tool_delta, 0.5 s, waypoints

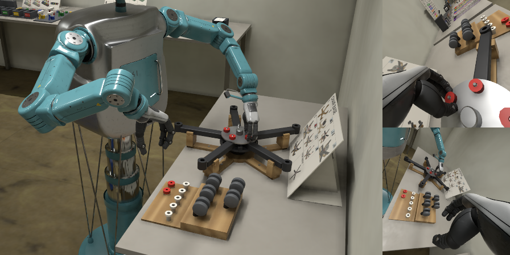R -88 572 1002, 0 100 0, 77 0 63, 46, tips 15 16 125, 23 77 125, 6 77 126. L 251 832 1555, 0 100 0, -23 0 97, 24, tips 15 -25 125, 24 -64 126, 6 -64 125. Base. Camera 941, 1 46 89, 100 -2 0

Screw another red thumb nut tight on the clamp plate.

R500500500500499500501t500500500i500500500 L500500500500500519481t502480494i499511497m499509497 B500500500
